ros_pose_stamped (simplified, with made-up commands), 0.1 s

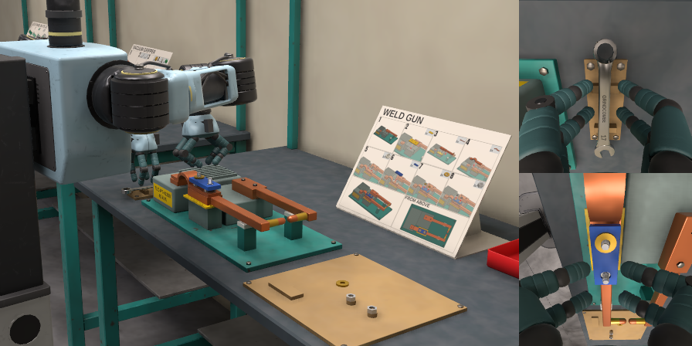R 433 105 138, -2 -17 -99, 99 -11 0, 28, tips 19 -22 109, 19 22 109, -19 22 109, -19 -22 109. L 449 427 40, 0 0 -100, 11 99 0, 27, tips 19 22 131, 19 -22 131, -19 -22 131, -19 22 131. Base. Camera -527 -1288 611, 61 75 -27, 78 -63 1
right_pose: {position: {x: 0.4332, y: 0.1054, z: 0.1380}, orientation: {x: 0.742, y: 0.665, z: -0.062, w: 0.058}}
right_gripper: {position: 0.0277}
right_thumb: {thumb_x: 0.0186, thumb_y: -0.0218, thumb_z: 0.1094}
right_index: {index_x: 0.0186, index_y: 0.0221, index_z: 0.1093}
right_middle: {middle_x: -0.0186, middle_y: 0.0216, middle_z: 0.1089}
right_ring: {ring_x: -0.0186, ring_y: -0.0221, ring_z: 0.1090}
left_pose: {position: {x: 0.4486, y: 0.4271, z: 0.0398}, orientation: {x: -0.055, y: -0.998, z: 0.002, w: 0.001}}
left_gripper: {position: 0.0272}
left_thumb: {thumb_x: 0.0188, thumb_y: 0.0215, thumb_z: 0.1310}
left_index: {index_x: 0.0186, index_y: -0.0218, index_z: 0.1309}
left_middle: {middle_x: -0.0186, middle_y: -0.0217, middle_z: 0.1310}
left_ring: {ring_x: -0.0186, ring_y: 0.0216, ring_z: 0.1308}
base: {forward: 0.0000, left: 0.0000, turn_left: 0.000}

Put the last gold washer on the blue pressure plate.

right_pose: {position: {x: 0.4332, y: 0.0511, z: 0.1624}, orientation: {x: 0.759, y: 0.646, z: -0.064, w: 0.056}}
right_gripper: {position: 0.0279}
right_index: {index_x: 0.0186, index_y: 0.0224, index_z: 0.1092}
right_middle: {middle_x: -0.0186, middle_y: 0.0210, middle_z: 0.1089}
right_ring: {ring_x: -0.0186, ring_y: -0.0222, ring_z: 0.1090}
left_pose: {position: {x: 0.4486, y: 0.4265, z: 0.0402}, orientation: {x: -0.055, y: -0.998, z: 0.001, w: 0.001}}
left_gripper: {position: 0.0275}
left_thumb: {thumb_x: 0.0188, thumb_y: 0.0218, thumb_z: 0.1311}
left_index: {index_x: 0.0186, index_y: -0.0225, index_z: 0.1314}
left_middle: {middle_x: -0.0186, middle_y: -0.0223, middle_z: 0.1314}
left_ring: {ring_x: -0.0186, ring_y: 0.0222, ring_z: 0.1316}
base: {forward: 0.0001, left: -0.0002, turn_left: 0.000}
